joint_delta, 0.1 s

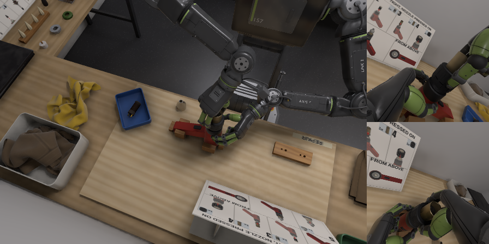R joints 119 20 -116 108 -103 82 -64, 491 -80 209, 0 1 -100, 88 -48 0, 46, tips 15 15 124, 24 78 125, 7 75 125, -10 43 56, -22 42 51. L joints 50 31 -81 112 -13 -47 151, 491 -68 127, 28 -90 -34, -96 -29 0, 53, tips 16 -14 125, 24 -81 126, 6 -82 125, -10 -43 56, -22 -42 51. Torso joints 406. Camera 857 -14 962, -38 -19 -91, -36 93 -4

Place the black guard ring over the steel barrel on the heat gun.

R484414501392616622683485t505535490i498481496m499483495r500500500l500500500 L499500500500498500500485t500480497i500510499m500510499r500500500l501500501
